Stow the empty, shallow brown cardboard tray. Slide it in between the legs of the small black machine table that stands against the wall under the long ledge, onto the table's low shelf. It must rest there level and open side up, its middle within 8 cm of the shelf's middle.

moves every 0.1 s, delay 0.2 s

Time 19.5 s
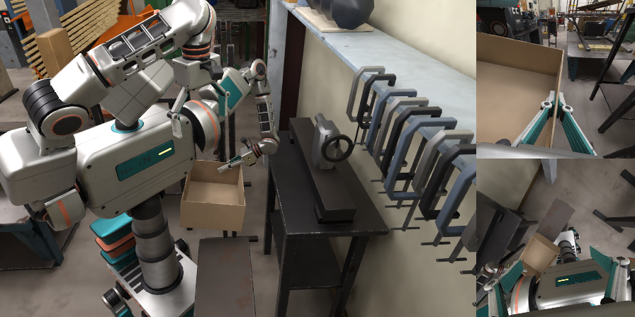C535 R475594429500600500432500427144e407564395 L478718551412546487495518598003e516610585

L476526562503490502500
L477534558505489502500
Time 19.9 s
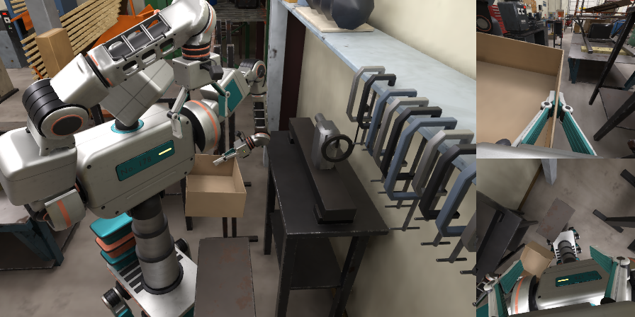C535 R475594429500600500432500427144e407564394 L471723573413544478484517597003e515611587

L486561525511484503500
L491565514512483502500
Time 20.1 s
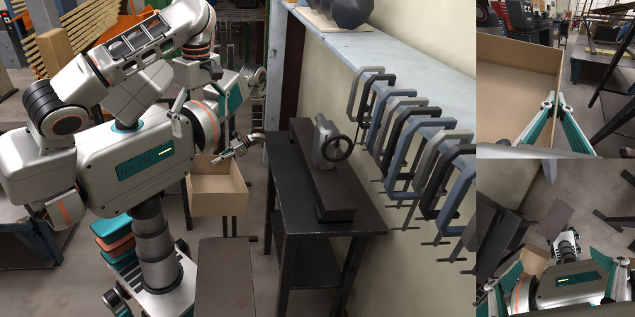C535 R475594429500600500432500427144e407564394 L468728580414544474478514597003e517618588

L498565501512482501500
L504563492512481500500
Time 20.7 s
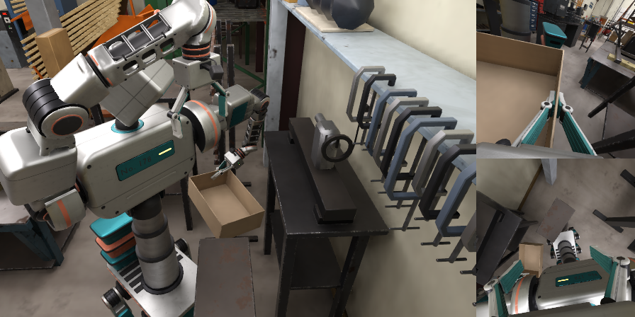C535 R475594429500600500432500427144e407564395 L465761586424548456445491583003e522650588

L532543468504477494500
L534540466503477493500
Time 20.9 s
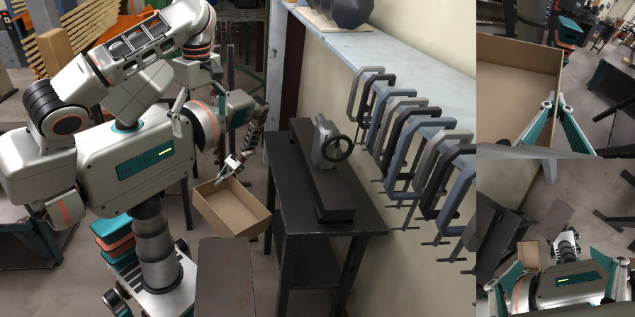C535 R475594429500600500432500427144e407564395 L468770582431552449435487575003e522657587

L537537464502477493500
L539535463501477493500
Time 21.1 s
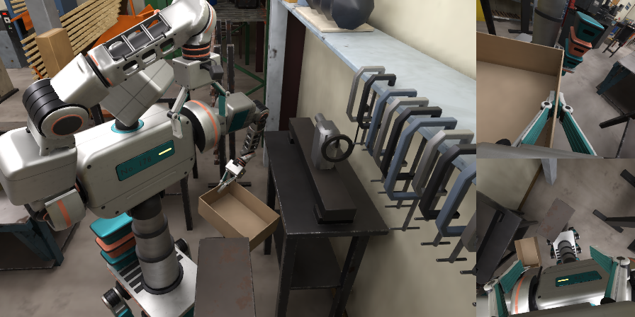C535 R475594429500600500432500427144e407564395 L473777577440555443426486565003e521662586

L540532462500477493500
L541531462500476492500e497520493
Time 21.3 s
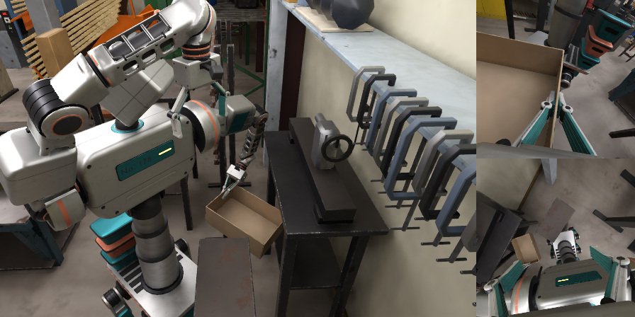C535 R475594429500600500432500427144e407564395 L477782573447558438419487557003e520666585

L541529462499476492500
L542528462499476493500
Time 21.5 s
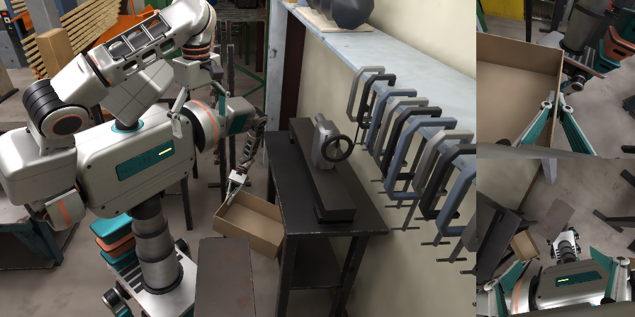C535 R475594429500600500432500427144e407564395 L485789565461560431410490542003e520670584

L541526463499477493500
L541524463499477493500
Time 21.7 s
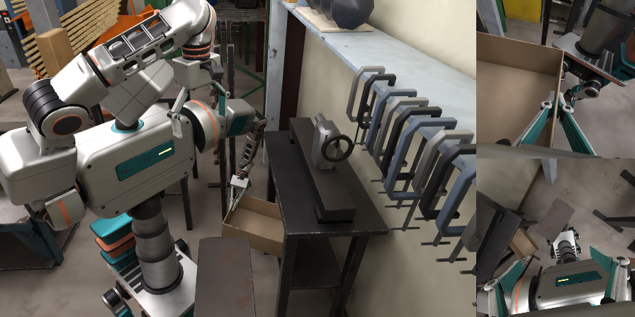C535 R475594429500600500432500427144e407564395 L490793560470561427406493533003e519674583

L541522463499476493500
L541521464498476494500
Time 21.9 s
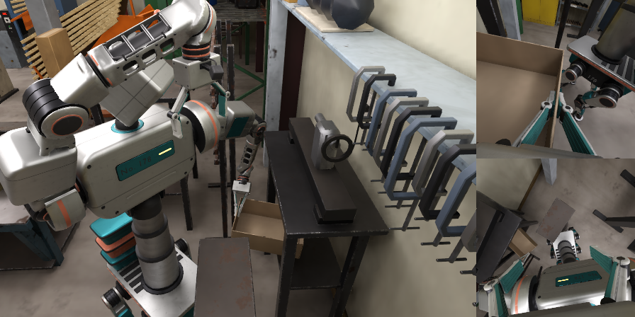C535 R475594429500600500432500427144e407564395 L499799552485562423401496516003e518677582

L540520465498476494500
L540518467498476494500
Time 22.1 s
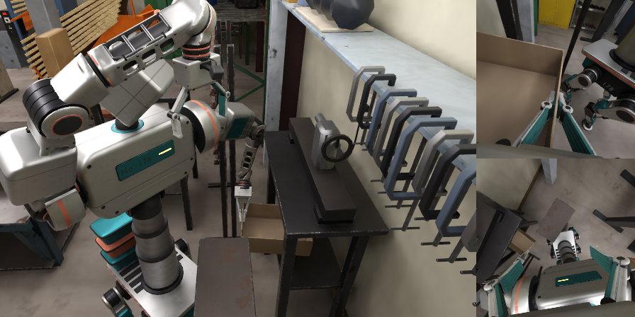C535 R475594429500600500432500427144e407564395 L505803546498562422400500502003e517680581

L540517467498476494500e495519489
L540515468498476495500
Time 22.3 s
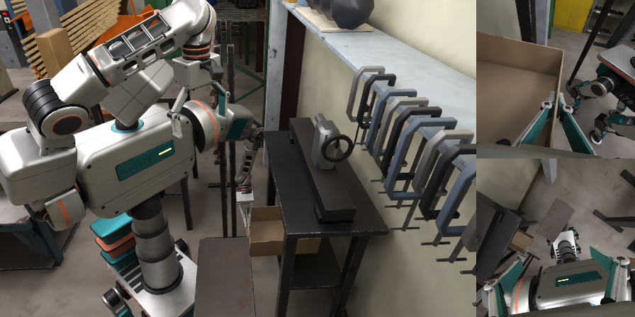C535 R475594429500600500432500427144e407564395 L512806540511561421401502488003e516684580

L541514469498476496500
L542512470498476496500
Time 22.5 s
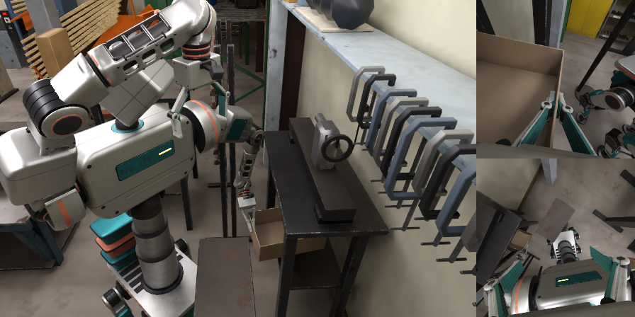C535 R475594429500600500432500427144e407564395 L517809536520560423403504478003e515687579

L541511472498476496500
L542509474499476496500
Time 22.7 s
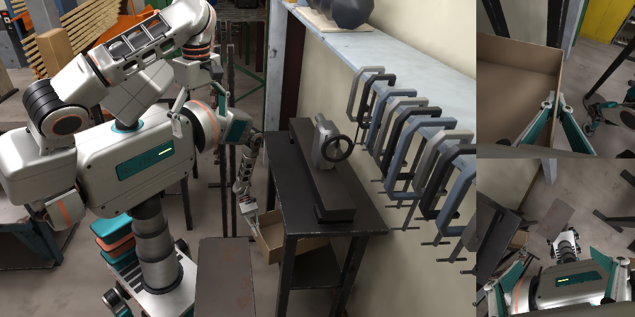C535 R475594429500600500432500427144e407564395 L525812529535558426408505461003e514690576

L541508475499476497500
L542507476499476497500
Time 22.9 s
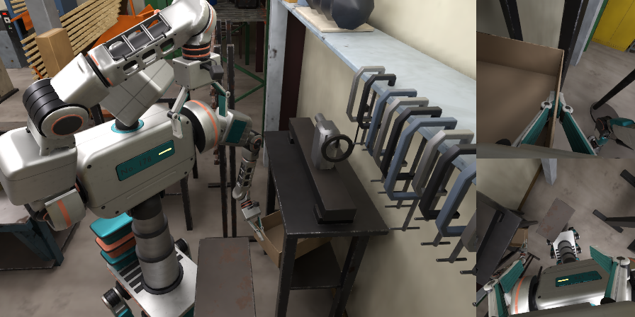C535 R475594429500600500432500427144e407564395 L532814524546557431415506448003e513693574

L542506477499476498500e499518481
L542505479499476498500e500518479
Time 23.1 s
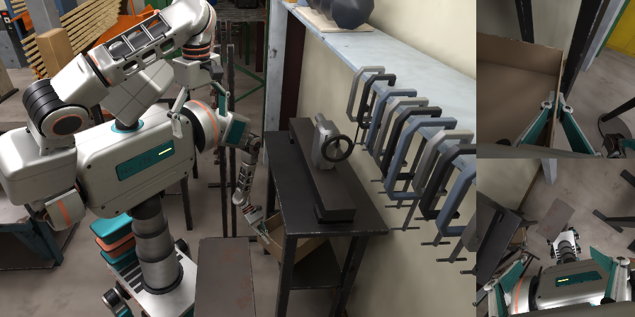C535 R475594429500600500432500427144e407564395 L539816520556555438423506436003e513696572

L543503482499476498500
L543503484499476499500
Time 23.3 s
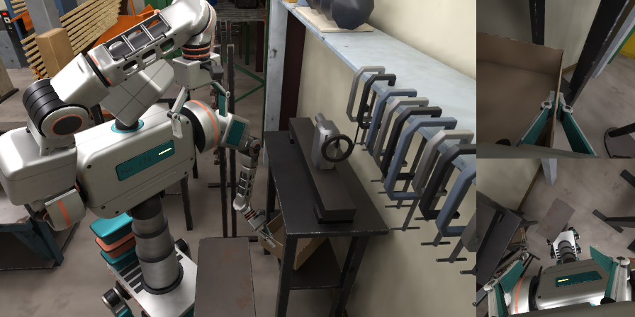C535 R475594429500600500432500427144e407564395 L546817516564554446433505426003e512699570

L543502486499476500500
L543502488500476501500
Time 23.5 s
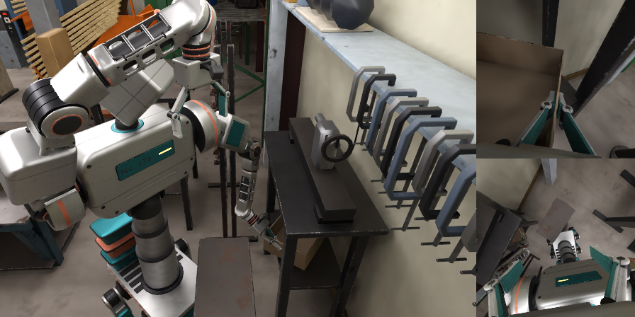C535 R475594429500600500432500427144e407564394 L553818513571554455444505417003e512702566

L542503490500476501500
L541505492501476502500
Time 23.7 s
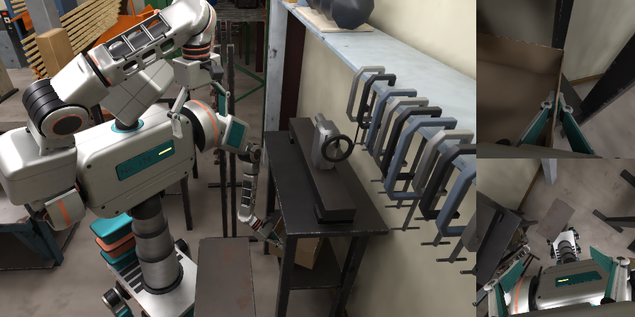C535 R475594429500600500432500427144e407564394 L560818510577553465456503410003e512704563

L537508495501478502500
L532509497501481502500
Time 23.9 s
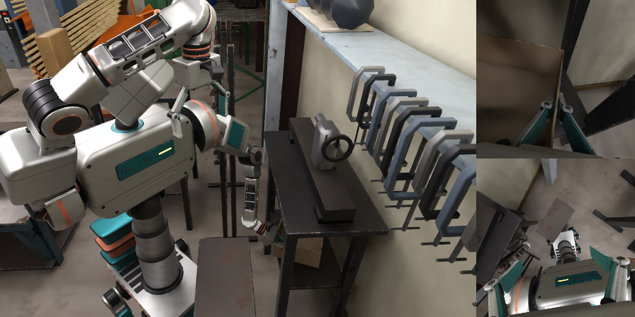C535 R475594429500600500432500427144e407564394 L567819508580554475469502405003e513706559

L525510499501485502500
L519510500501489502500
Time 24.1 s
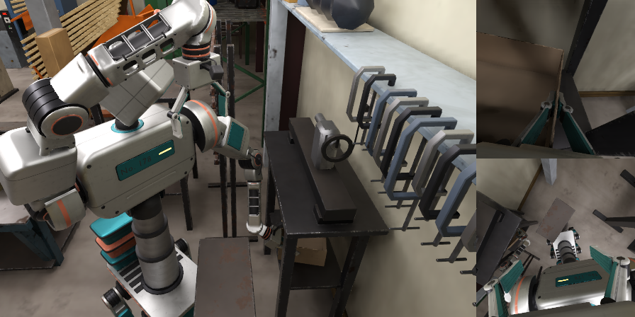C535 R475594429500600500432500427144e407564394 L574820507582556487483502401003e513709554

L512515500501493501500
L505519500
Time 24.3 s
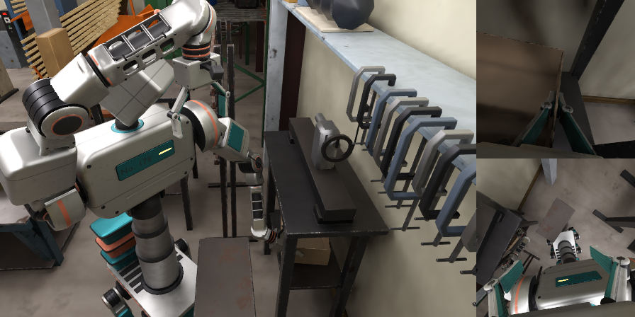C535 R475594429500600500432500427144e407564394 L578821507582556493490501400003e513711550

L501517500502499500500
hold
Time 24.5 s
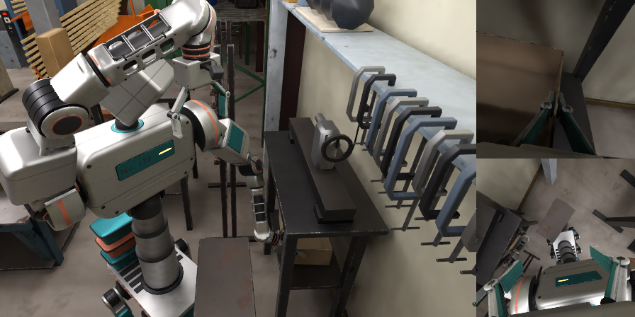C535 R475594429500600500432500427144e407564394 L581823507582558497497500400003e512713547

hold
hold
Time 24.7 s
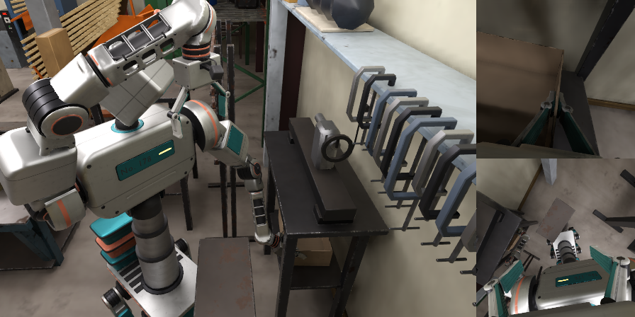C535 R475594429500600500432500427144e407564394 L582827507582558499498501400003e511715543

hold
L499503500502500500537
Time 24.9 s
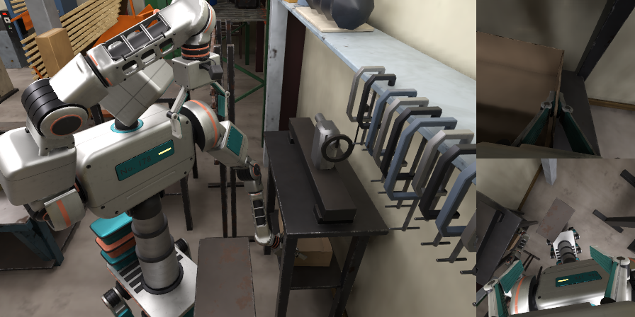C535 R475594429500600500432500427144e407564394 L582827507582557500499501400003e510715542

hold
hold
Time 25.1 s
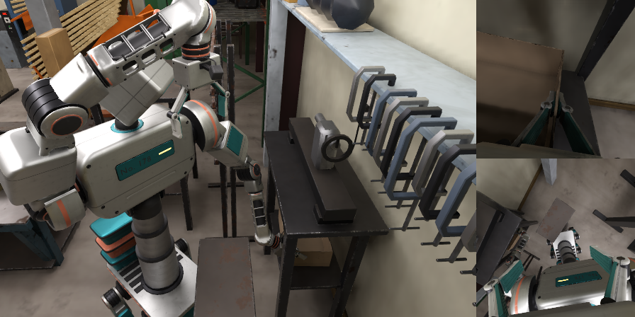C535 R475594429500600500432500427144e407564394 L582827507582557500499501400003e510715542

hold
hold
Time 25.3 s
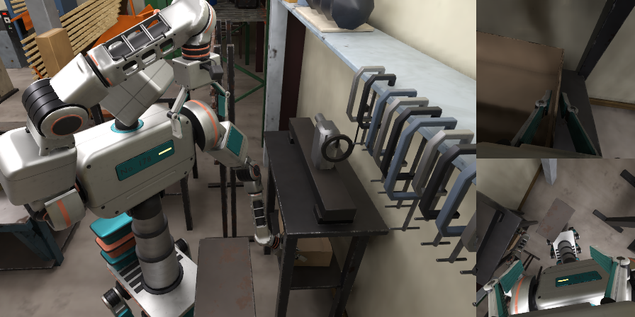C535 R475594429500600500432500427144e407564394 L581828507582558500499502400021e510716542

hold
L498495500
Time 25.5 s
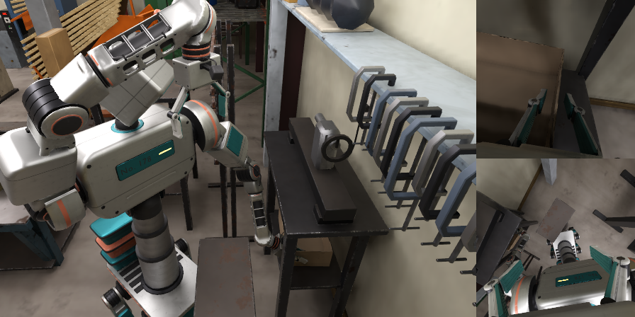C535 R475594429500600500432500427144e407564394 L582828507582557501499503400043e510716541

L494485500e509489515
L488473500e514481527
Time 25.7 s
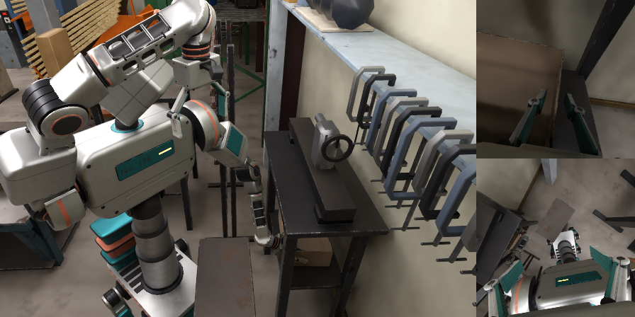C535 R475594429500600500432500427144e407564394 L582828507582557501499503400043e510716541

L481461500e516475535
L474454500e515472538
